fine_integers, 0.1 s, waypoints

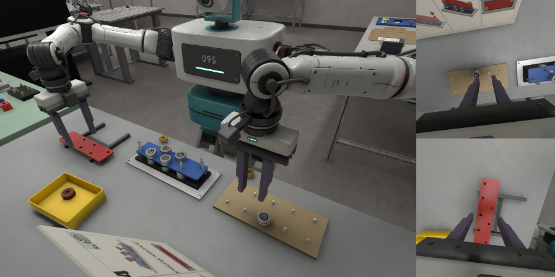R 445 -308 56, 0 0 -100, -100 2 0, 72. L 407 267 93, -1 -1 -100, -2 -100 1, 36. Base. Camera 741 391 492, -66 -46 -60, -54 84 -5
44525,-30849,5648,22018,-22376,41,7175,40667,26656,9261,31329,-320,-145,3601,0,0,0

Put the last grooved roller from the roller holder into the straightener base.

44546,-30809,5706,22002,-22369,43,7176,40897,29055,7934,31422,-175,-101,3601,-59,3,-5
